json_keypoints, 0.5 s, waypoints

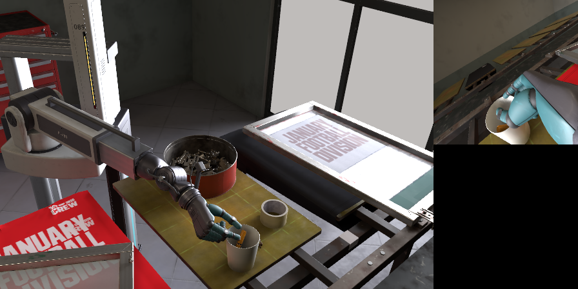R 455 719 122, 0 92 -40, 100 0 0, 8, tips 15 29 122, 16 69 123, 7 34 80, -9 30 71, -18 31 64. Camera 1261 740 896, -84 -8 -54, -11 99 2
{"arm": {"points": [455.5, 609.6, 170.4, 441.6, 719.5, 122.2, 469.1, 719.5, 122.2], "thumb": [15.3, 28.9, 121.8], "index": [15.5, 69.4, 122.5], "middle": [6.9, 33.6, 79.8], "ring": [-8.6, 30.1, 71.4], "little": [-17.9, 30.9, 64.0]}}

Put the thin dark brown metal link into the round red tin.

{"arm": {"points": [456.1, 609.7, 203.2, 441.9, 719.6, 154.9, 469.9, 719.6, 155.0], "thumb": [15.5, 28.8, 121.8], "index": [15.5, 67.4, 122.5], "middle": [6.3, 35.3, 85.3], "ring": [-8.5, 31.7, 76.4], "little": [-17.6, 31.8, 70.0]}}
